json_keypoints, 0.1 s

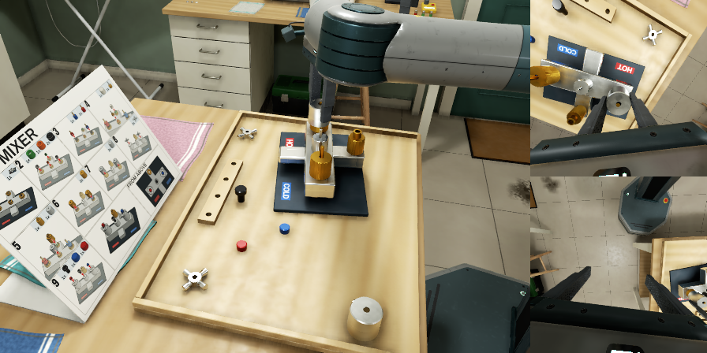R 476 -215 264, 0 0 -100, 0 100 0, 128. L 585 145 124, 0 0 -100, 72 -70 0, 51. Base. Camera 300 1063 687, 33 -71 -63, -91 -42 0
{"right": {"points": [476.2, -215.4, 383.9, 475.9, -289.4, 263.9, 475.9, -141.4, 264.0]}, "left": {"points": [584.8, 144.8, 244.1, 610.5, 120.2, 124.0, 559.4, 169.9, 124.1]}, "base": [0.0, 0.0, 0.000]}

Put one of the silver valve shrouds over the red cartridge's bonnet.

{"right": {"points": [476.0, -215.3, 384.0, 475.9, -289.3, 264.0, 475.9, -141.3, 264.0]}, "left": {"points": [584.5, 144.9, 237.1, 607.1, 123.6, 117.1, 562.4, 166.9, 117.1]}}
